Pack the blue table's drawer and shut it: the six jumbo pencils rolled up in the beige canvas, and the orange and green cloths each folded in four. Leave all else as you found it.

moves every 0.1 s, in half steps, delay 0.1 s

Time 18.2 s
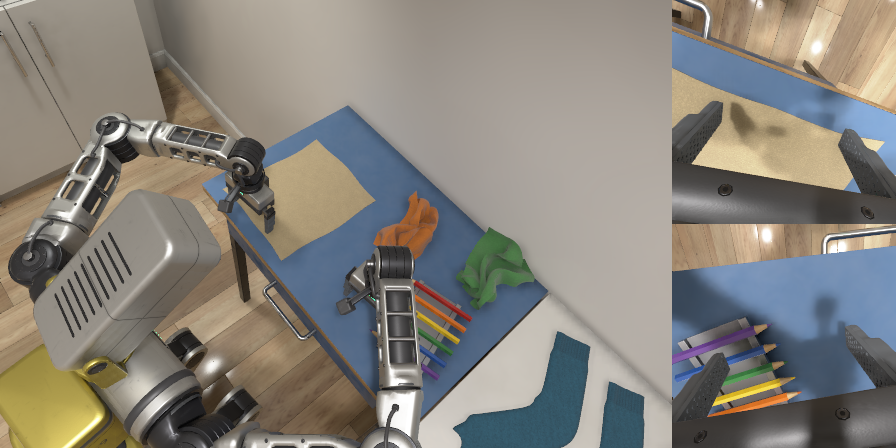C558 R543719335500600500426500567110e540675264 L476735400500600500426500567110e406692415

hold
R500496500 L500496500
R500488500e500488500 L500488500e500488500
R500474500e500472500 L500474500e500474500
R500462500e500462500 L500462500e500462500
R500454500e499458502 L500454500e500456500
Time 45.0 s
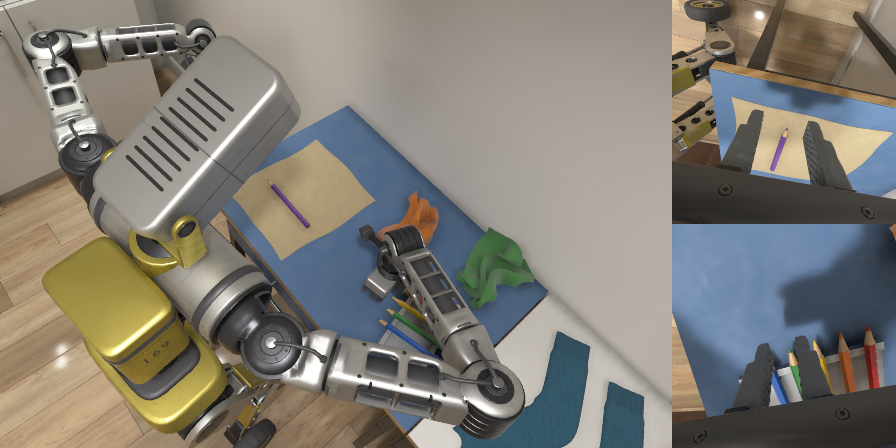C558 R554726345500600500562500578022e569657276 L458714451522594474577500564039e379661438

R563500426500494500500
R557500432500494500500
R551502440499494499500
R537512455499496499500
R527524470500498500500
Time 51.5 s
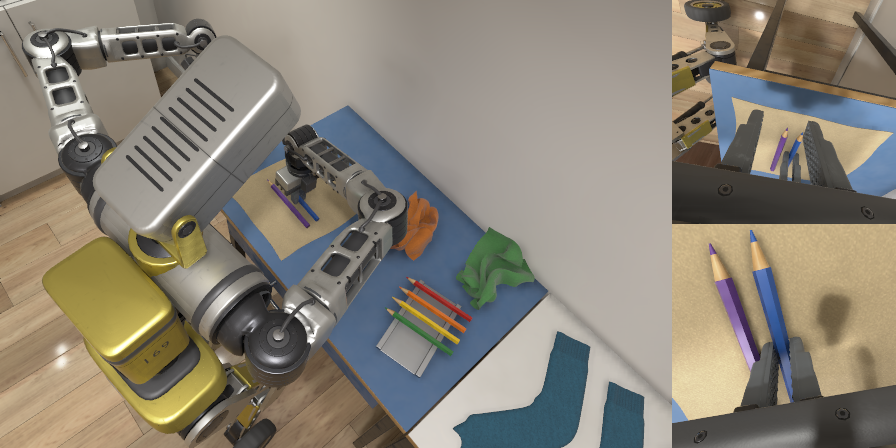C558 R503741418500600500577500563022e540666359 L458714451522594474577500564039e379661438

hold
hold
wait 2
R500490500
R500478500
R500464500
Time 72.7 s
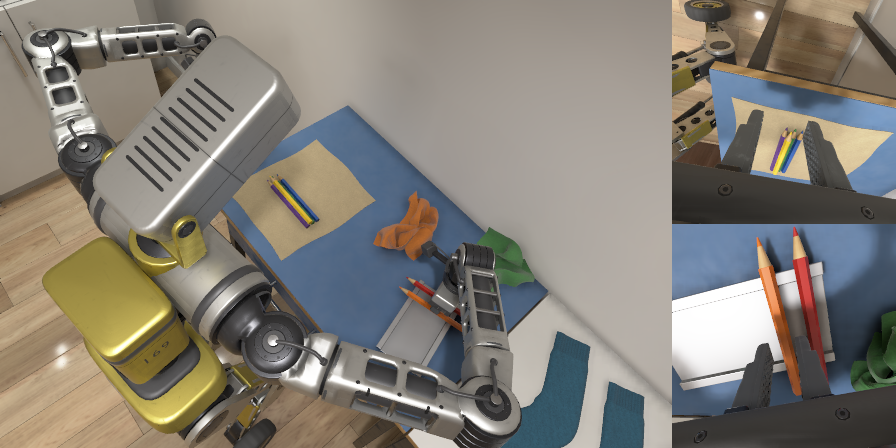C558 R584733346500600500558500582022e569659277 L458714451522594474577500564039e379661438

R499526501
R500522500
R500522500
R500516500
R500510500
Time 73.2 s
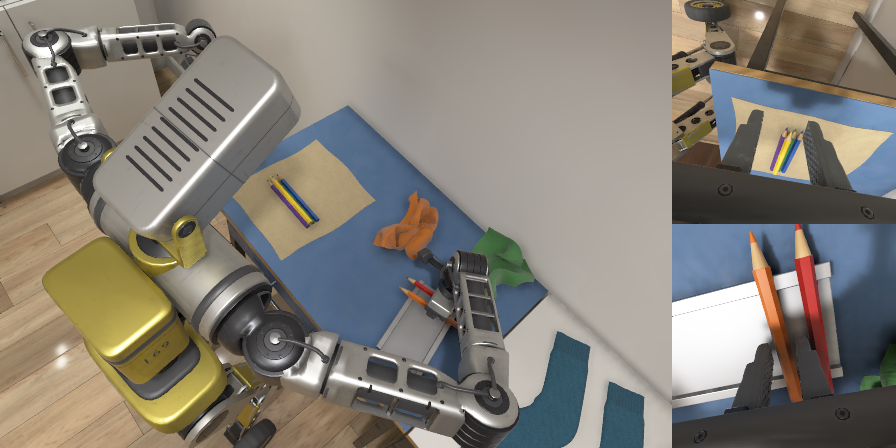C558 R584739346500600500558500582022e570661278 L458714451522594474577500564039e379661438

R500506500
hold
hold
hold
R499498501500500500487
hold
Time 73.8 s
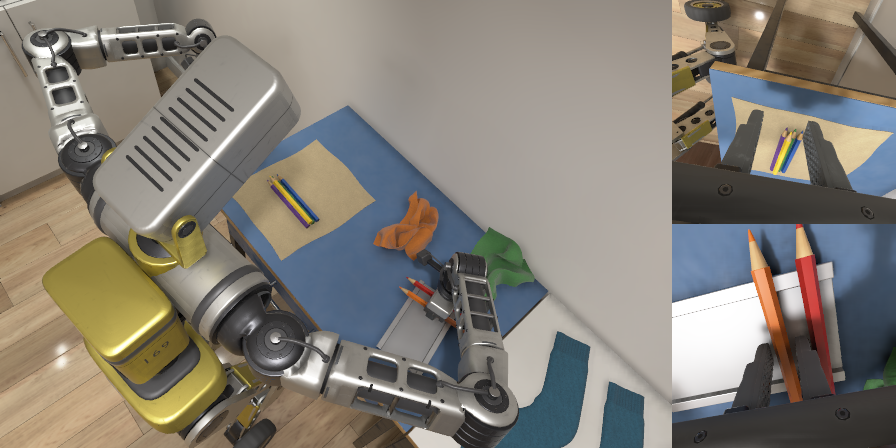C558 R584740346500600500558500582017e570661279 L458714451522594474577500564039e379661438

R500500500
R500500500500500500496
hold
R500500500500500500496
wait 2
R500490500e500490500 Le500502500
R500478500
R499462501
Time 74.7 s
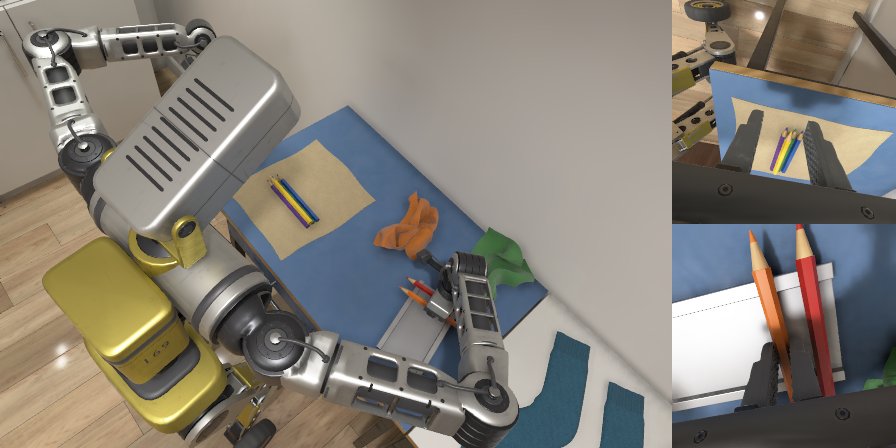C558 R584738346500600500558500582012e570660278 L458714451522594474577500563039e379661438

R494454503
R481458518
R463470534500504500500
R447484549500506500500
R434496558500506500500
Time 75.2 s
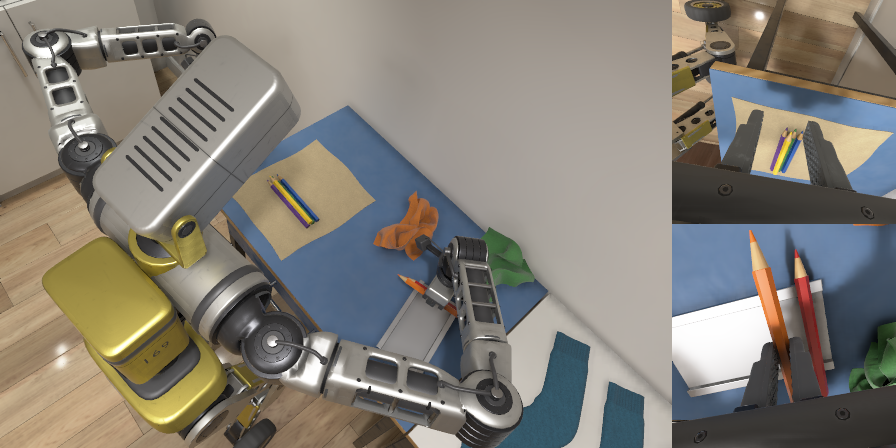C558 R578728351500600501559500580012e570657282 L458714451522594474577500564039e379661438

R426500562500506500500e510490564
R425498563500506500500e506488575
R425498566500508500500
R425500566501508501500
R425500566501506501500
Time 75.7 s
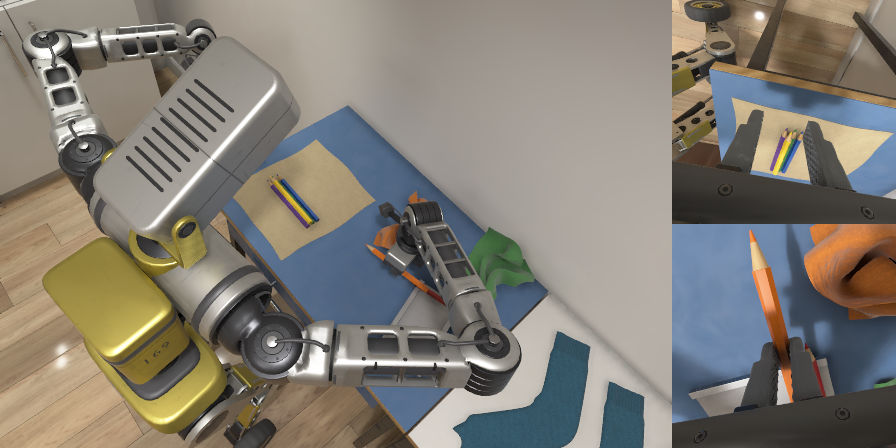C558 R557728369500600500565500576012e572655302 L458714451522594474577500564039e379661438

R426498565500506500500
R426498565500508500500
R423498564501508501500e476496587 L500500500
R423498564501506501500
R426498565500506500500
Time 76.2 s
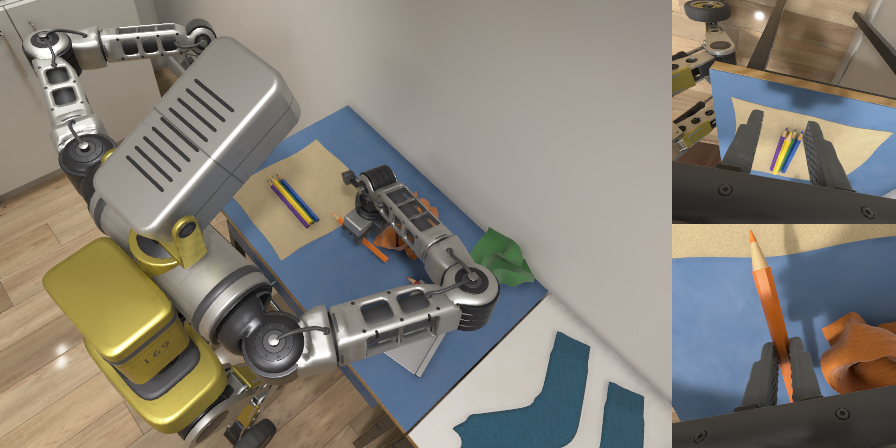C558 R536727387500600500570500572012e566655327 L458714451522594474577500564039e379661438

R426500565500508500500
R425498566503508500500
R425498566503506500500
R426500565500506500500
R431500558500506500500
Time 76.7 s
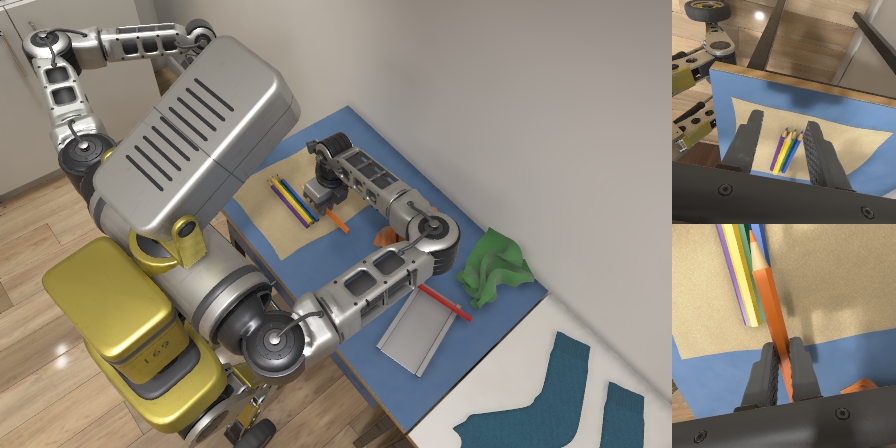C558 R515727405500600500574500567012e553657349 L458714451522594474577500563039e379661438

R438500551501506499500
R451508542503504500500
R468518530501502501500
R485526516
R496528504
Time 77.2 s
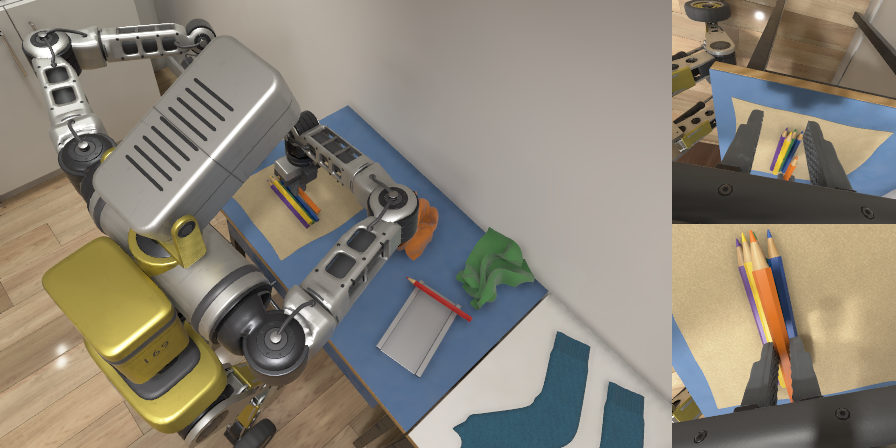C558 R502729416500600500577500564012e542660358 L458714451522594474577500563039e379661438

R500524500
R500520500
R500514500
R500508500
hold
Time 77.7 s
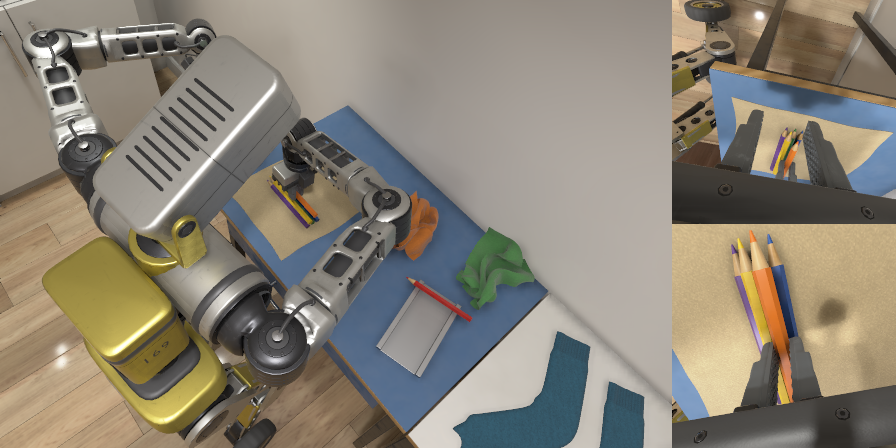C558 R501735417500600500577500564012e541663359 L458714451522594474577500563039e379661438

hold
hold
R500500500500502500510
R500500500500502500507
hold
hold
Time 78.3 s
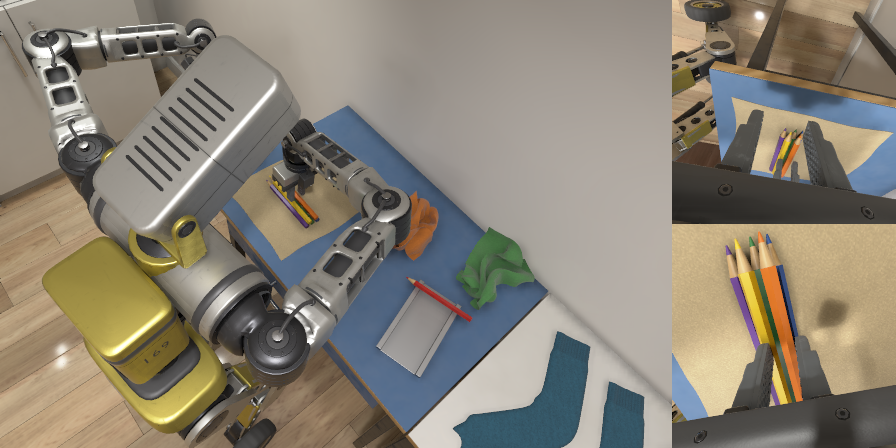C558 R501736417500600500578500563019e541663359 L458714451522594474577500564039e379661438

hold
hold
hold
R501490499
R501478499
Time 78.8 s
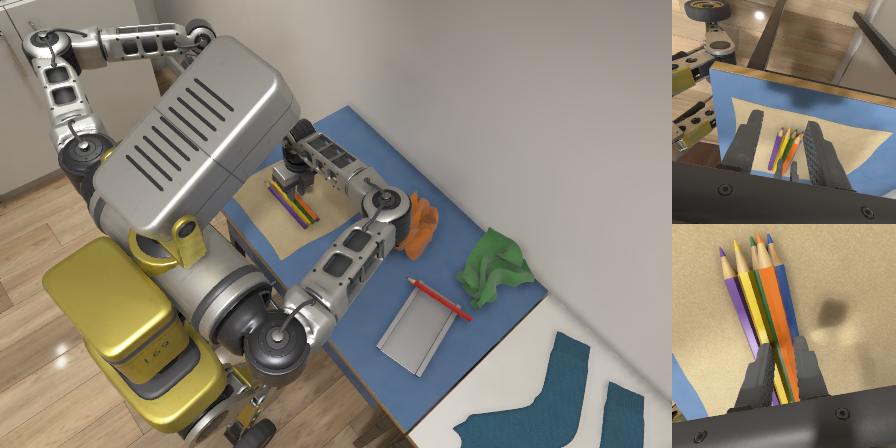C558 R501735417500600500578500563019e541663359 L458714451522594474577500564039e379661438

R504464499
R509456495500498500500
R525464480
R547480465500496500500e540476466
R566492453500494500500
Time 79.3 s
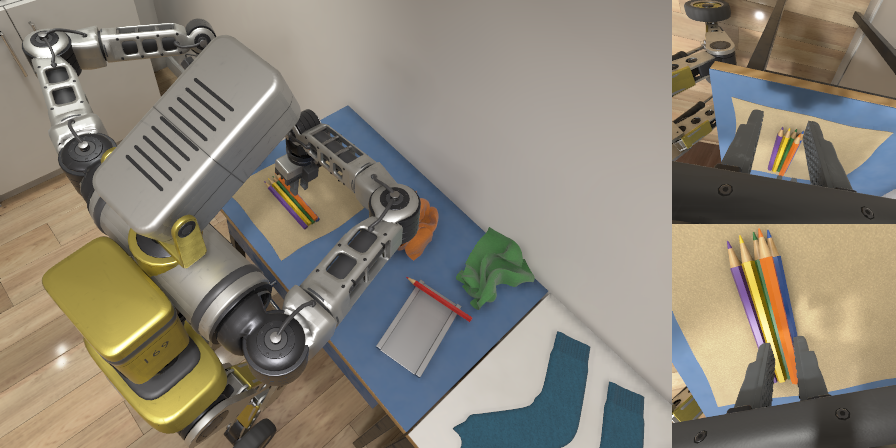C558 R504727414500600500577500564019e545658356 L457714451522594474577500564039e379661438

R572498445500492500500
R576500441500492500500
R579500441499494499500
R579500441497494500500
R579500441499492501500
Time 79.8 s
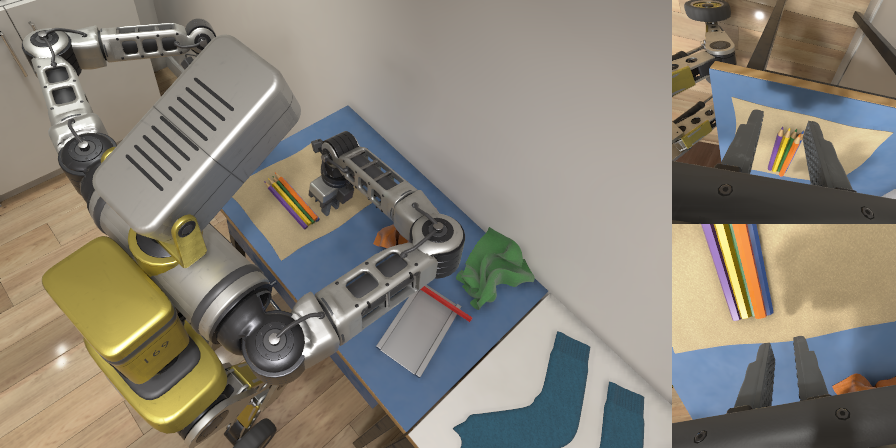C558 R527726398500600501572499569019e563655334 L458714451522594474577500564039e379661438

R579502441500492500500
R579502441499494499500
R579500441499494499500
R579500441500492500500
R579500441500492500500e513496426
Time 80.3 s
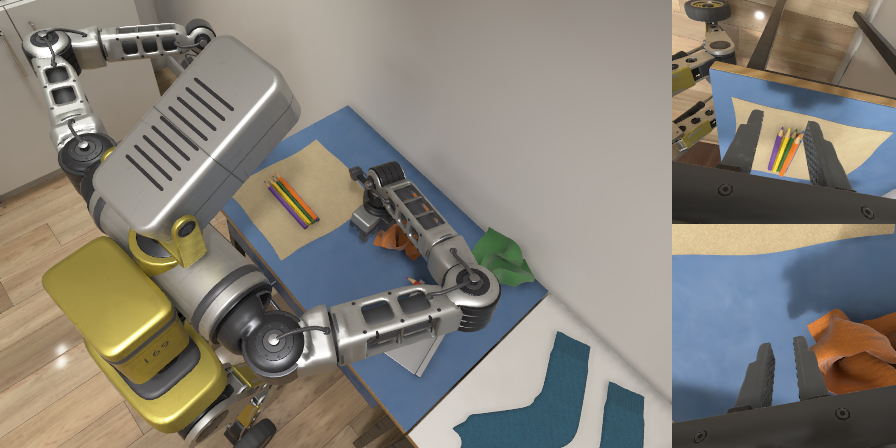C558 R549726382500600501567499574019e571655312 L458714451522594474577500564039e379661438

R578500443497494500500
R578500443497494500500
R579500441500492500503
R579500441500492500500
R578500443500494500500
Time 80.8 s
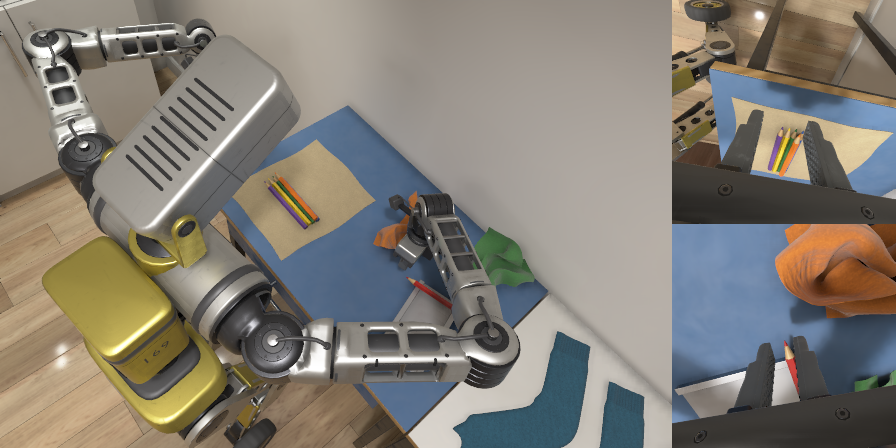C558 R571726365500600500562500579022e572656293 L458714451522594474577500564039e379661438

R570502447499494499500
R562504455499494499500
R545514467
R529526479500498500500
R515534489
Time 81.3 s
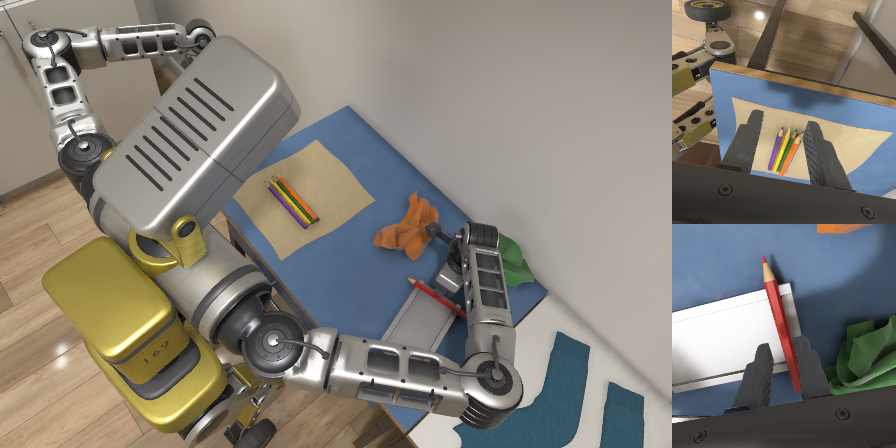C558 R587728353500600500558500582022e571658284 L458714451522594474577500564039e379661438

R504536496e501504507
R500532500
R501524501
R500524500
R500520500
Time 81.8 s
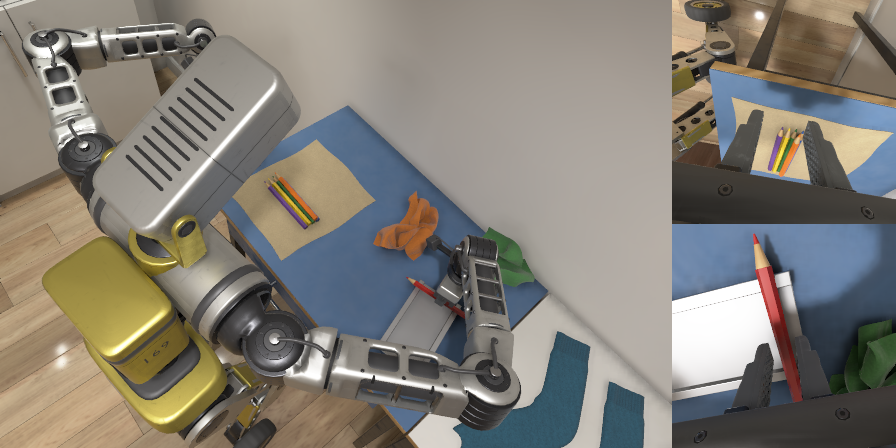C558 R588737352500600500558500582022e571660286 L458714451522594474577500564039e379661438

R499516501
R500510500
R500504500
hold
hold
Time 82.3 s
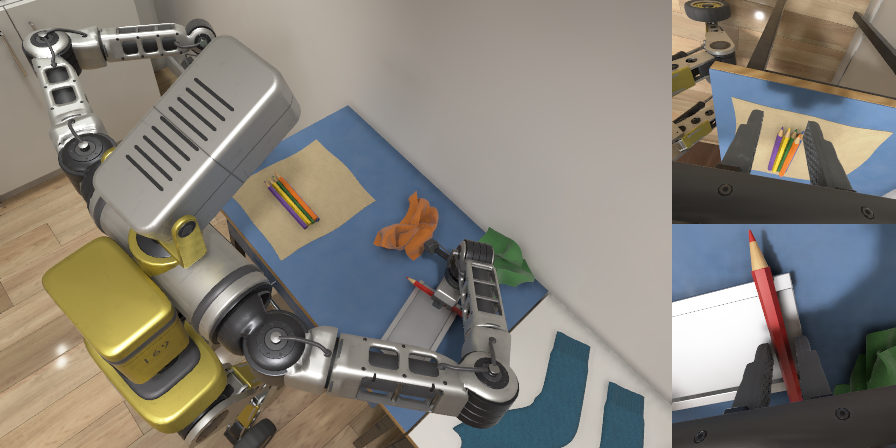C558 R588740352500600500557500582022e571661286 L458714451522594474577500563039e379661438

R500500500
R500500500500500500487
hold
hold
R500500500500500500496
hold
R500500500500500500496
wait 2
R500490500
